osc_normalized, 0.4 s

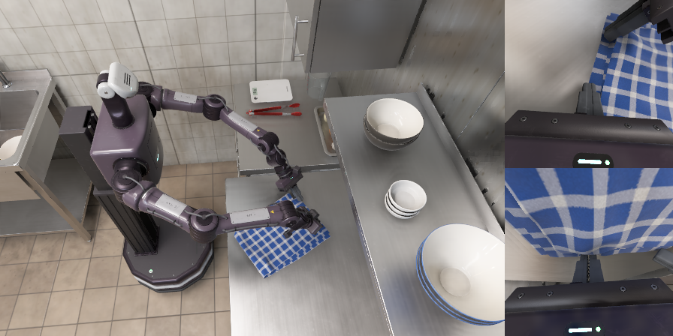R 759 -263 870, 51 33 -80, -54 84 0, 1. L 709 -146 868, 45 -54 -71, -77 -64 0, 0. Camera 463 -913 2172, 3 59 -81, 100 -8 -2

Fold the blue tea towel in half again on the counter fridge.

[0.028, -0.042, 0.140, 0.000, 0.000, 0.000, 1.00, -0.001, -0.002, -0.005, 0.000, 0.000, 0.000, 1.00]
